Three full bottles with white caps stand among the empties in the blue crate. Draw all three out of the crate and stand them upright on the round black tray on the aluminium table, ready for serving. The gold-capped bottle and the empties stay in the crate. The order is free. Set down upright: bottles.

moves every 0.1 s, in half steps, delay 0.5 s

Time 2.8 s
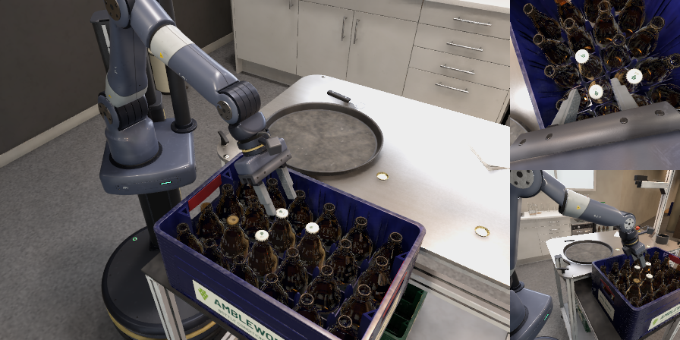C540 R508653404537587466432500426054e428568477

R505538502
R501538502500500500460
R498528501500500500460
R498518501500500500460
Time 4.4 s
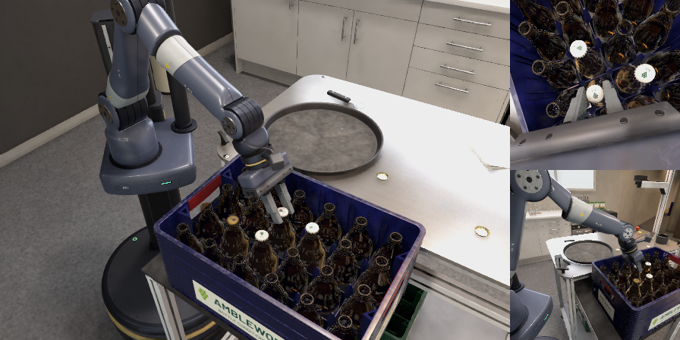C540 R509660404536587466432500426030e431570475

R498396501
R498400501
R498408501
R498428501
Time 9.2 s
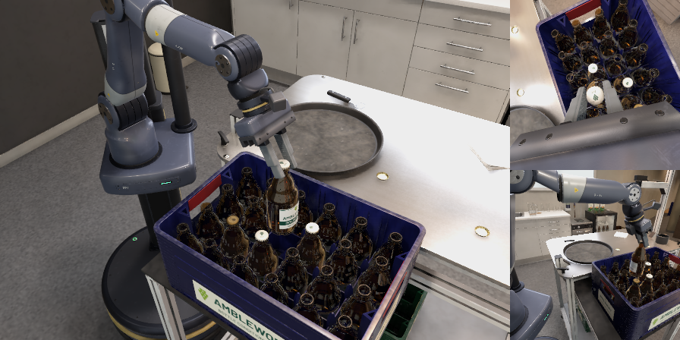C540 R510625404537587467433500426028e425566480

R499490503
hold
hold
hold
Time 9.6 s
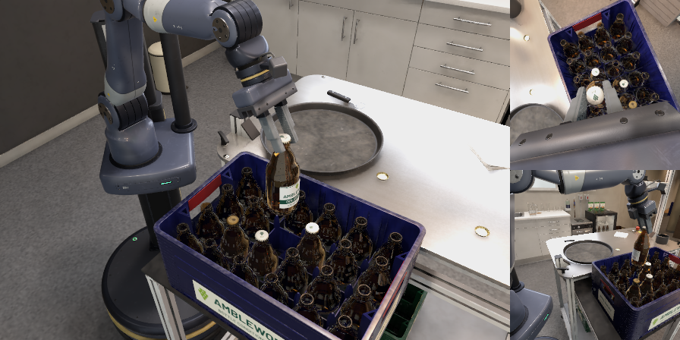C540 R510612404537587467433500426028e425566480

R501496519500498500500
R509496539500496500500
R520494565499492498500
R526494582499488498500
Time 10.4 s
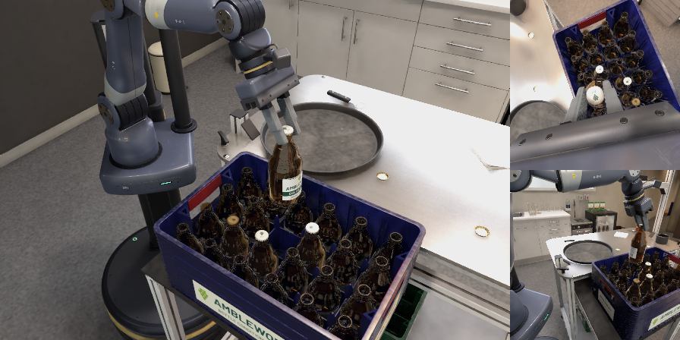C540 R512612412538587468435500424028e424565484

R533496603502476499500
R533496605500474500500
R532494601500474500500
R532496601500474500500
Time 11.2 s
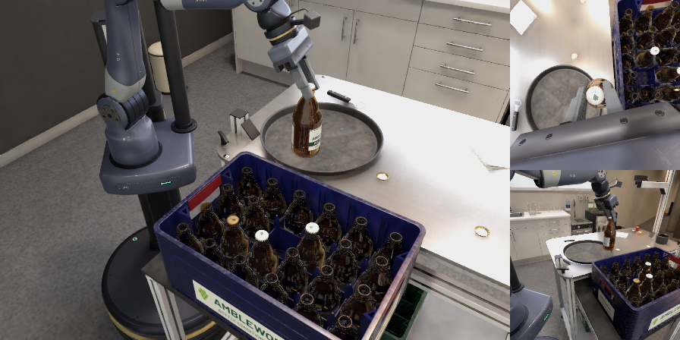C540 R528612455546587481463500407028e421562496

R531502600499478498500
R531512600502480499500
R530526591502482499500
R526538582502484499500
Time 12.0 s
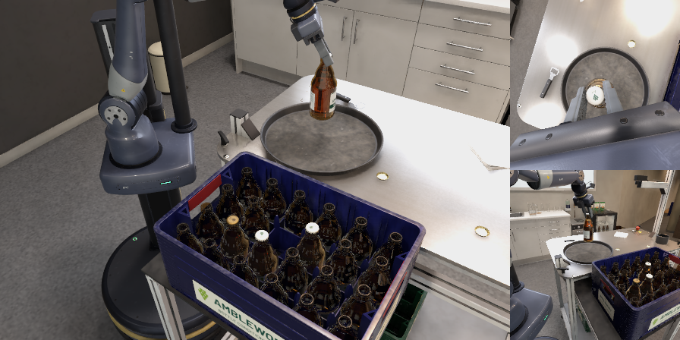C540 R543616499550587498496500400028e429564504

R497534499
R497522497
R497506499
R496500500
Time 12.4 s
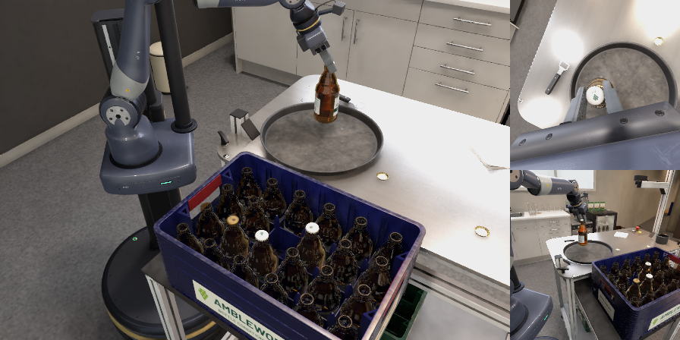C540 R546630509550587501503500400028e433565506

hold
hold
R497500499501500502526
R497496499
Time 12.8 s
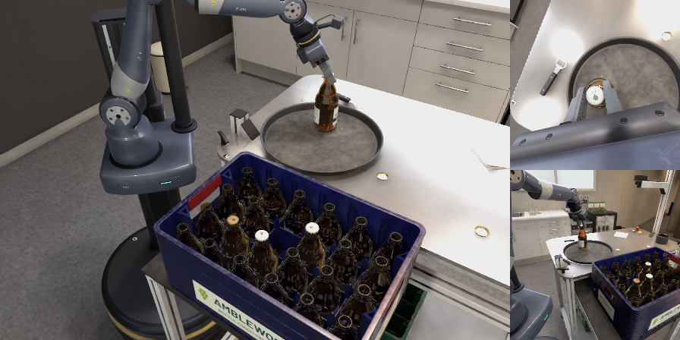C540 R546635509550586501502500400028e434566506

hold
hold
hold
hold
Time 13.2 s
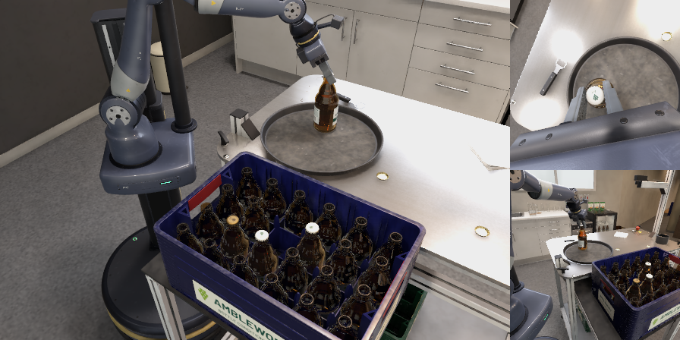C540 R546635509550587501502500400031e434566506

hold
hold
R497476499
R497454497
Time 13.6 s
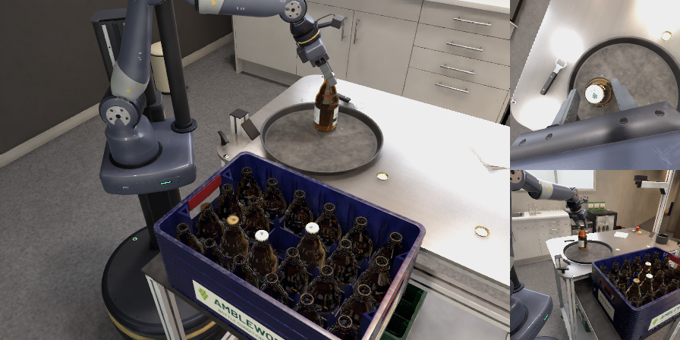C540 R546635509550587501502500400054e434566506

R493438488500502500500
R486438471500506500500
R475450443500510500500
R465468419500514500500
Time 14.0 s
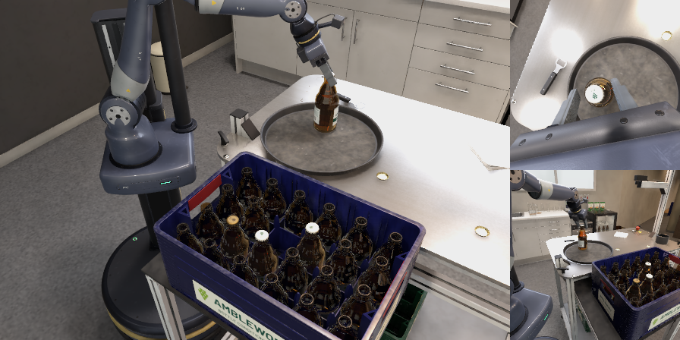C540 R546633509550587501502500400054e434566506

R460486404500516500500
R459494398500518500500
R457498397500520500500
R457500397500522500500
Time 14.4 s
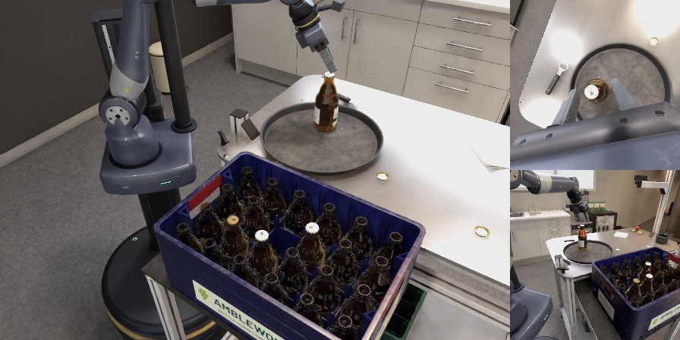C540 R544621503550587499498500400054e429564505

R457500399500524500500
R457500399498524501500
R457502399498526501500
R457504399500526500500
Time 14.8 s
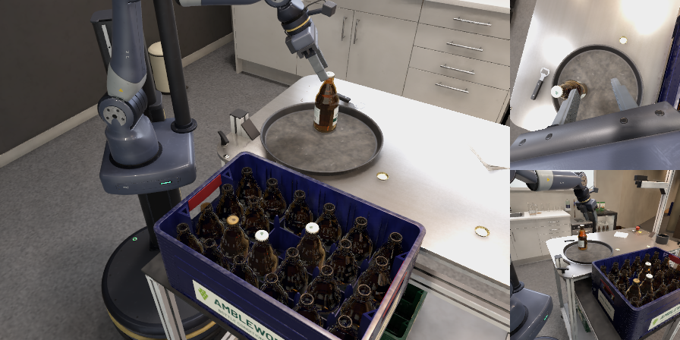C540 R535619481549587493485501401054e423562501

R455508397500526500500
R455512397498526501500
R458516400498526501500
R459522402497526499500
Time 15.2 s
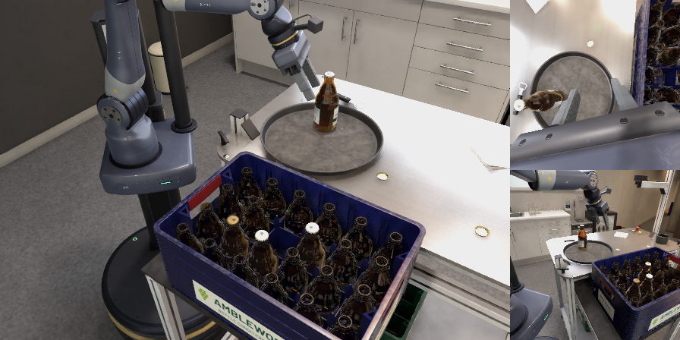C540 R527620459547587484467500405054e419561497

R457528403497524499500
R457532403500524500500
R458540405500522500500
R459546409498522501500
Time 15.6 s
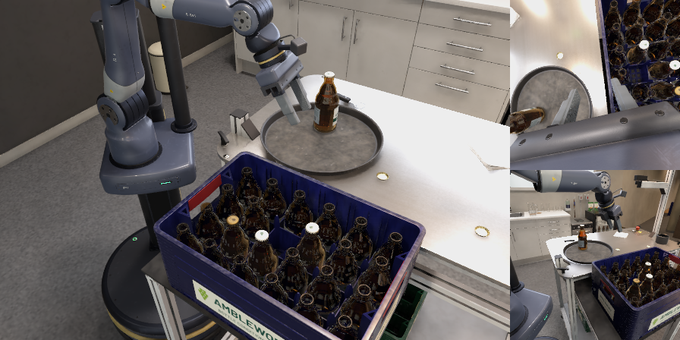C540 R517623433542587474448500415054e419562493

R459552413498520501500
R463556418500516500500
R465564423500514500500
R471564434498510501500
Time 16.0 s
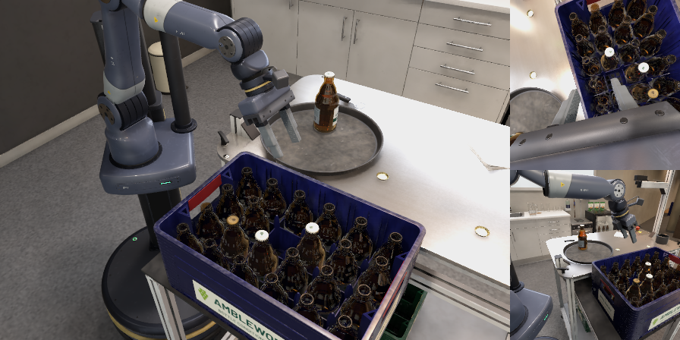C540 R509630415538587468435501424054e421564486

R475554449498506501500
R483536468
R490518485
R497504497499500498500
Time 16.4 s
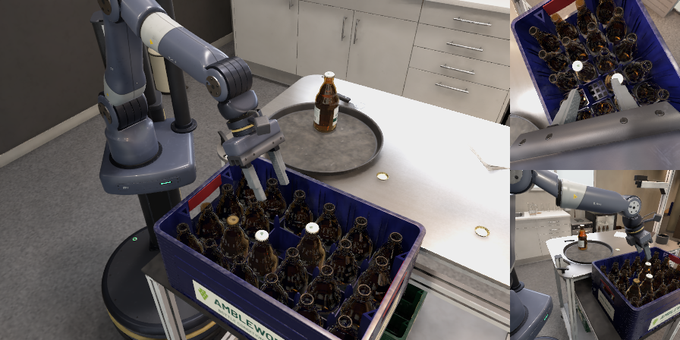C540 R502643397534587464426500433054e425567476

hold
R496498501
R496502501
R498516501
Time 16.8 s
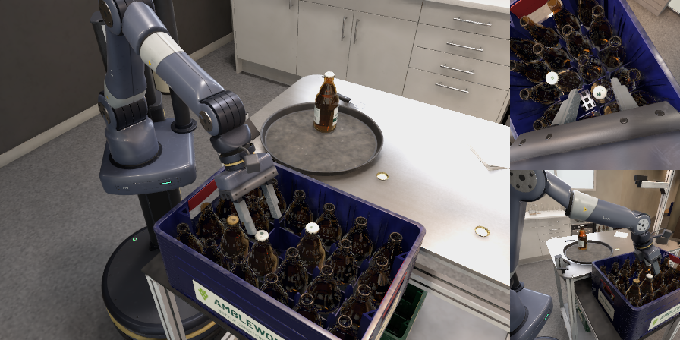C540 R498652388532587462425500434054e427571471

R500532500
R500542500
R498544501500500500460
R498534501500500500460
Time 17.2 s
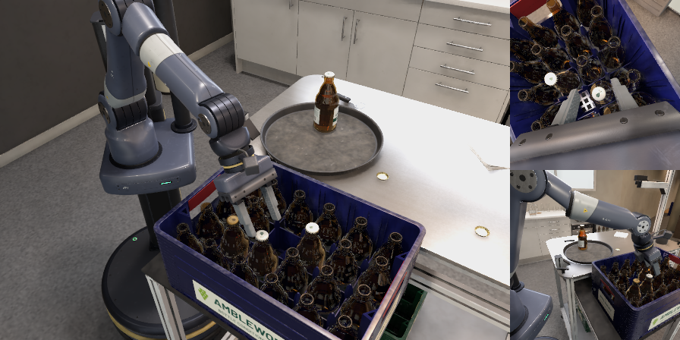C540 R498652388533587462424500434054e427571471

R498522501500500500460
R497508503500500500460
R497500503500500500463
R498498501
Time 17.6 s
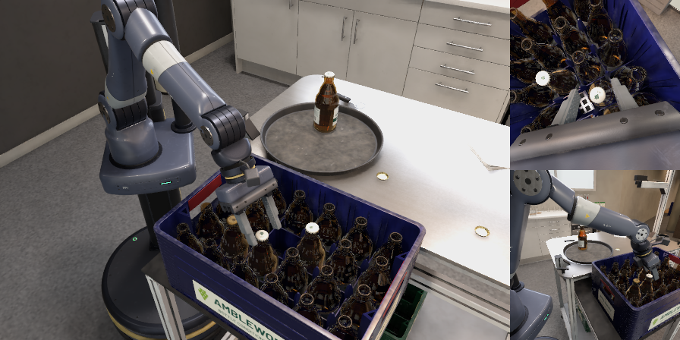C540 R498661388533587462424500434054e429573468

hold
hold
hold
R498486501
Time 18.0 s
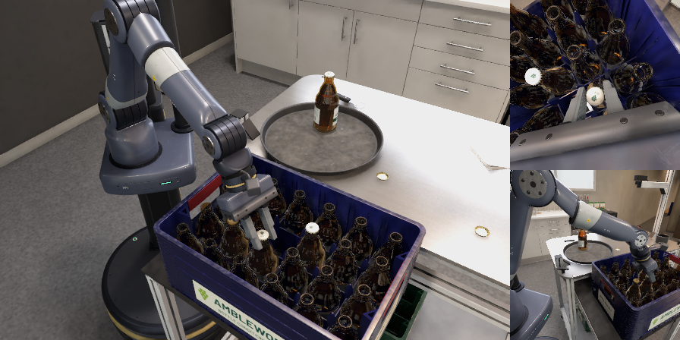C540 R499664388533587462424500435028e430573467

R498472501
R498450501
R496436501
R497416503
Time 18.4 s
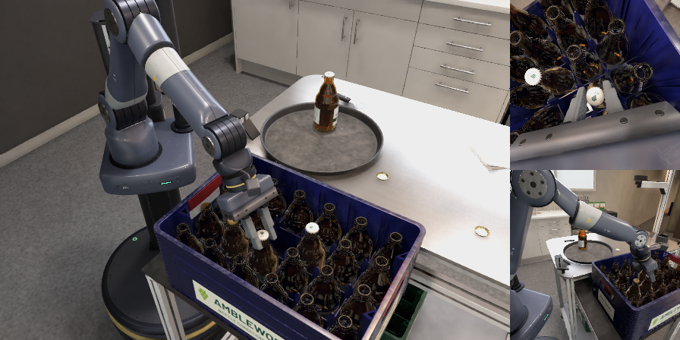C540 R499664388532587462424500435028e430573467

R497404503
R497396503
R496396501
R496398501
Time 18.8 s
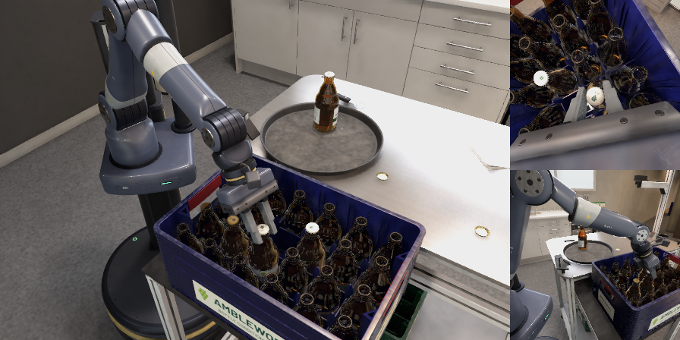C540 R499656388532587463424500434028e428572469

R496400501
R496412501
R498426501
R498446501
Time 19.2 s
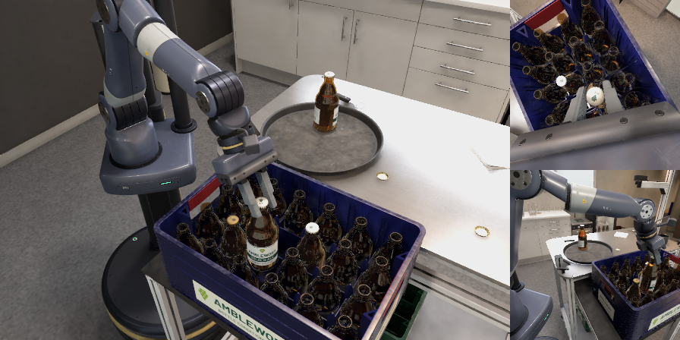C540 R499635388532587463425500434028e425568473

R496462501
R496478501
hold
R497496503
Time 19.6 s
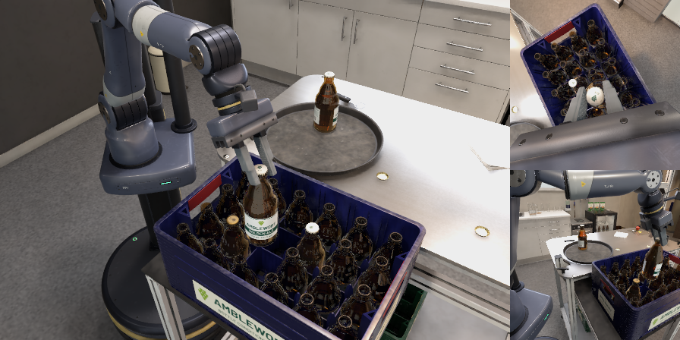C540 R499617388533587463425500434028e424568474

hold
hold
hold
R506494519499498498500
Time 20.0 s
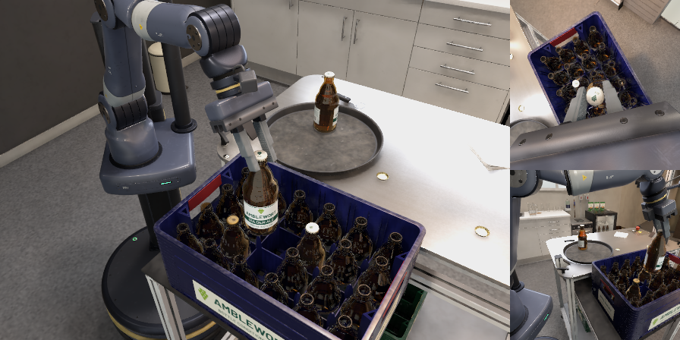C540 R499612388532587463425500434028e424568474

R518494540499496498500
R533494566500492500500
R543494582500486500500
R551494596500482500500
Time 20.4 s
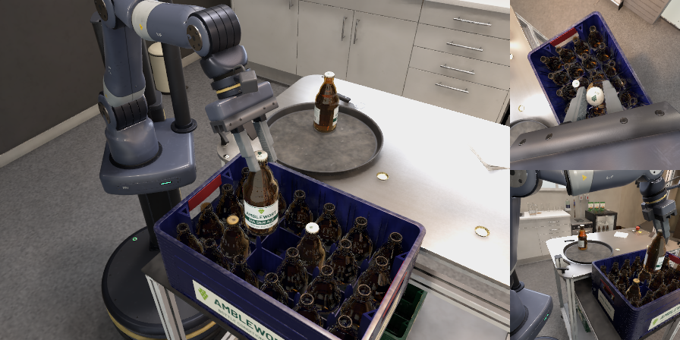C540 R499612388533587463425500434028e424568474

R552494598500480500500
R553496600500478500500
R554496597502476499500
R555494601502474499500
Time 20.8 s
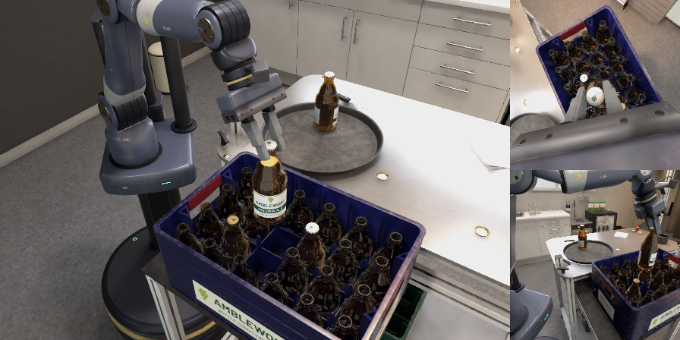C540 R506612401535587464429500430028e424566480

R555494599502474499500
R553494601499474498500
R553496600499474498500
R555496601500474500500
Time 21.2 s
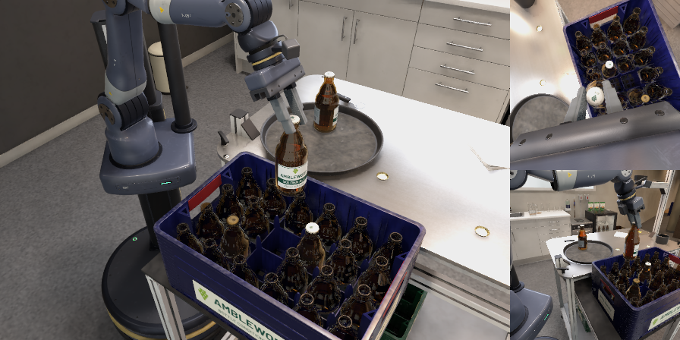C540 R518612422540587470441500419028e424564487

R555496599502476499500
R555502599502476499500
R552508598500478500500
R550522592500480500500
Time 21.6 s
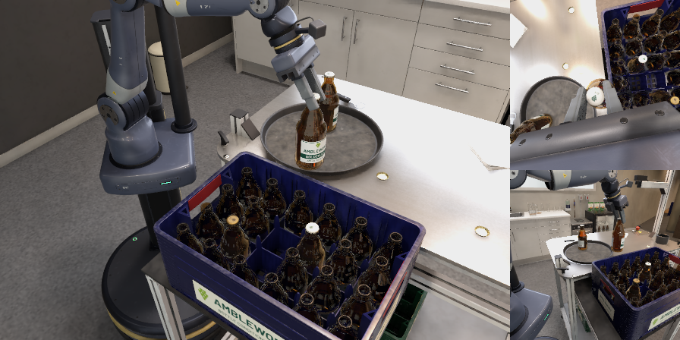C540 R530612444545587479458500409028e427564492

R544534584501484497500
R535552566501488497500
R523564547500490500500
R510564526500494500500
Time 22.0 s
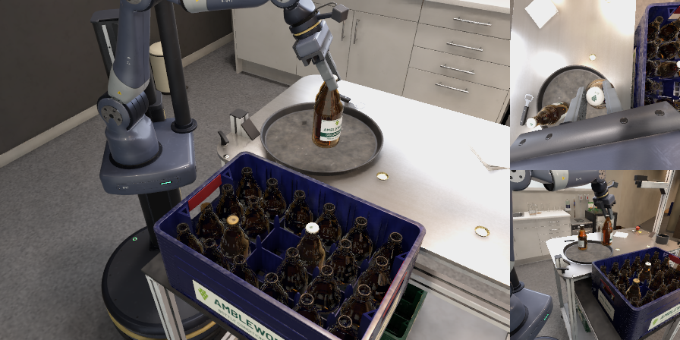C540 R543614465548587487474500403028e433566495

R502556510
R497538503
R496522501
R497508499
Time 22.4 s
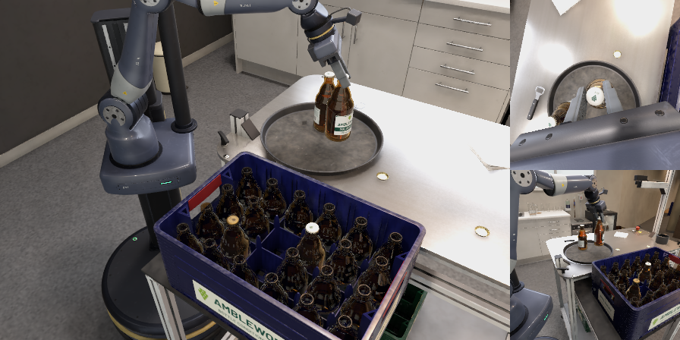C540 R551625480549587492484500401028e439568498

hold
hold
R498500501500500500526
R496496501
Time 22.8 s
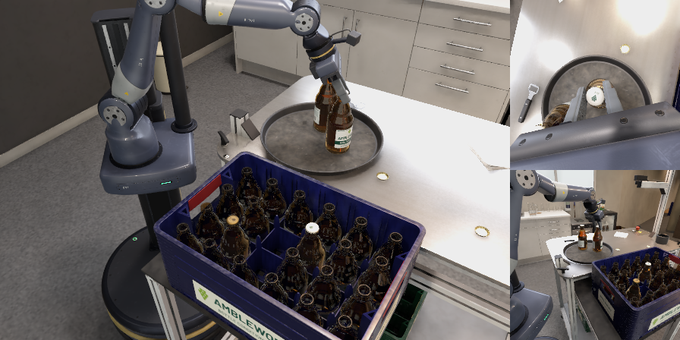C540 R552635482549587493485500401028e440569499

hold
hold
hold
hold
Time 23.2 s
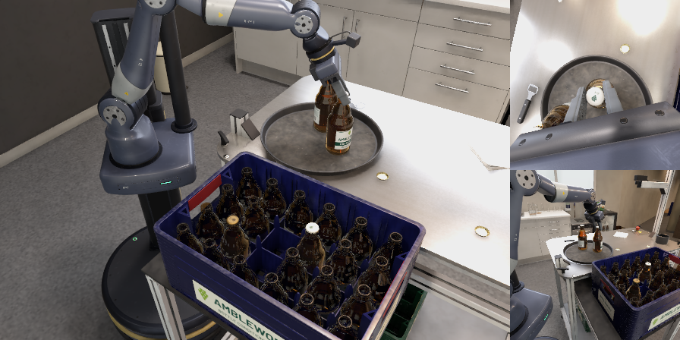C540 R552635481550587493485500401031e440569499

R497498499
hold
hold
R498476501
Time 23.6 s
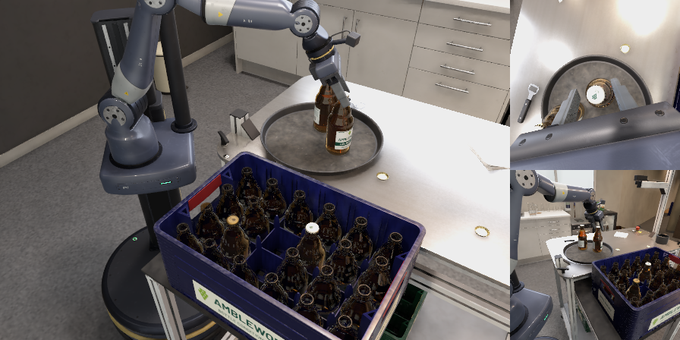C540 R552635482550587493485500401054e440569499

R497454497
R494438485500504500500
R489436468500506500500
R481450441500510500500
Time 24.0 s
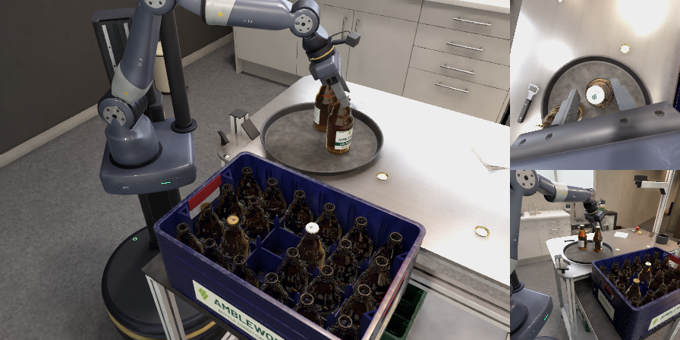C540 R552635482549587493485500401054e440569499

R470470415500514500500
R466486399500516500500
R465496396500518500500
R467500395500520500500
